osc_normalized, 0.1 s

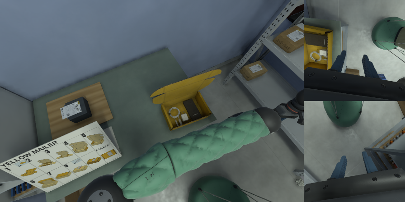R 519 -327 865, -18 30 -94, 39 90 22, 43. L 571 -7 1003, 2 0 -100, -99 11 -2, 45. Base. Camera 598 350 1655, 37 -13 -92, -40 -91 -3

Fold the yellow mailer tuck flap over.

[0.083, 0.042, 0.020, 0.073, 0.055, -0.052, 0.31, 0.091, 0.022, 0.065, 0.003, -0.003, 0.004, 0.19, 0.000, 0.000, 0.000]
